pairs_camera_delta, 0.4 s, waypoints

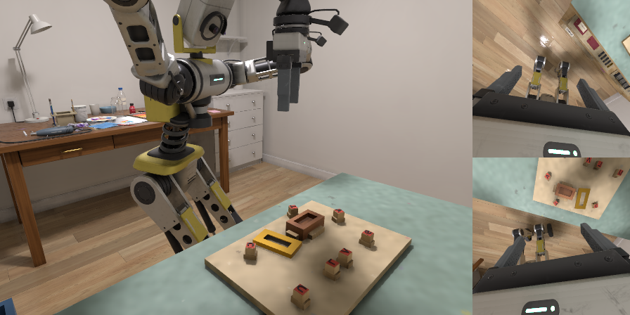R 105 -114 576, 1 95 31, -33 30 -90, 110. L 172 -224 911, 1 95 31, -33 30 -90, 110. Base. Camera 329, -1 -95 -31

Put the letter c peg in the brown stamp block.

R: position x=-23 y=+39 z=-35 rotation rx=+0.3 ry=+23.2 rz=+7.5 grip=-45 | L: position x=+0 y=+0 z=+0 | base forward=+0 left=+0 turn_left=+0.0
